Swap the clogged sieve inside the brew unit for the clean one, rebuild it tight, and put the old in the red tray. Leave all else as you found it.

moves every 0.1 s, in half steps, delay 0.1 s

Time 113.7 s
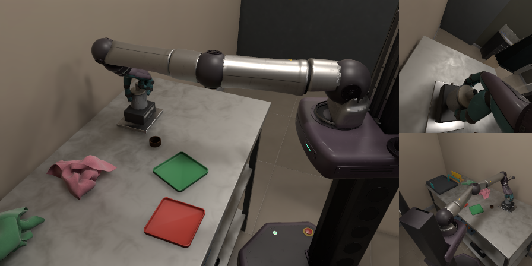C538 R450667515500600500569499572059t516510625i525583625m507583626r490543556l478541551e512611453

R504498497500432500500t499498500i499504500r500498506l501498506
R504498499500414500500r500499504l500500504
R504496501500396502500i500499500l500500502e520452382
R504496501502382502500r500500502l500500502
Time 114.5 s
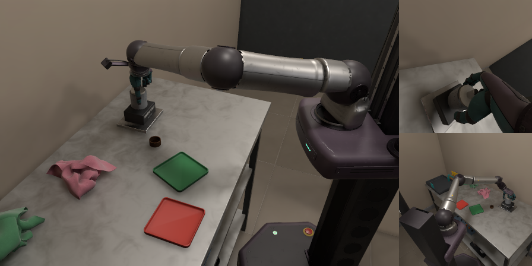C538 R450668514500600499464501593066t515506625i524587625m507587626r490540564l478540558e519585429

R504500501502396502500
R502498500502396502500l501499501
R500494500500392502500e579414707
R498488500500386502500
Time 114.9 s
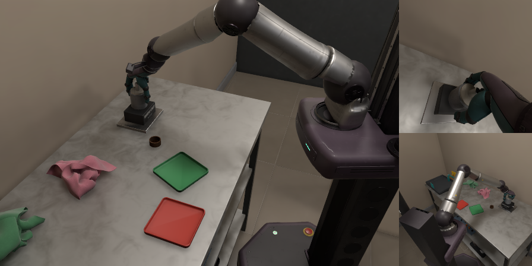C538 R450669514502600500416502555066t515506625i524587625m507587626r490540566l479539560e529564458

R498486500499380504500
R498488502499374506500e548532650
R500492502499370504500e522562620
R500494502499370504500e498586592
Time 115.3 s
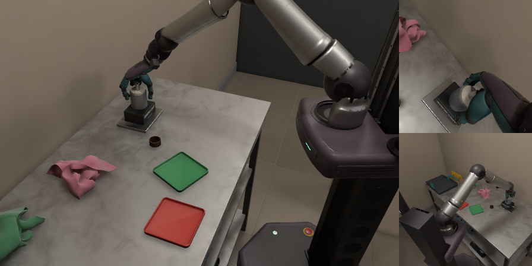C538 R450668514501600501403501477066t515506625i524587625m507588626r490540566l479539560e537566484

R502496502498374502500
R504498501498384500500
R504500501498394500500
R506500501498412498500
